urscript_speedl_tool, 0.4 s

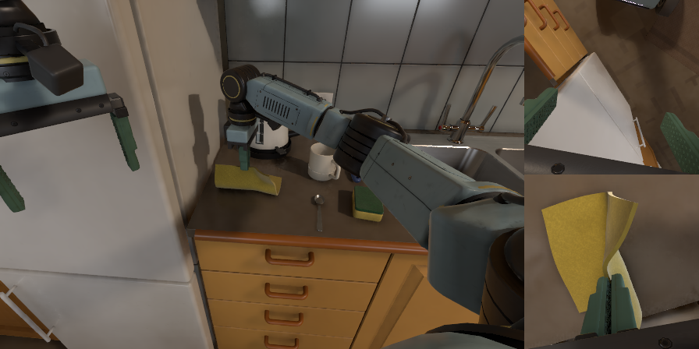R -45 366 572, 0 100 0, -22 0 -98, 3. L -217 177 249, 0 100 0, -76 0 -65, 110. Camera 449, 0 57 82, 100 0 0

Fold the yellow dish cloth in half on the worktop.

speedl(in_tool([0.007, -0.108, 0.076, -0.01, 0.00, -0.01]), a=5) # right
rq_move(254) # right
speedl(in_tool([0.000, 0.000, 0.000, 0.00, 0.00, 0.00]), a=5) # left
rq_move(0) # left
